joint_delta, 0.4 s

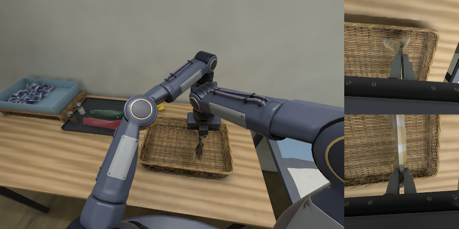R joints -45 27 -16 98 -24 62 41, 443 -57 235, 18 -11 -98, 0 -99 11, 8. L joints -17 70 47 30 -56 95 38, 619 -58 235, 4 -11 -99, 0 -99 11, 2. Torso joints 569. Base. Head 8 45. Camera 54 12 725, 70 10 -71, 14 -99 0

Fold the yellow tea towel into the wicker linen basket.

R507474469581436449509497 L498515504557513412555501 B500500500
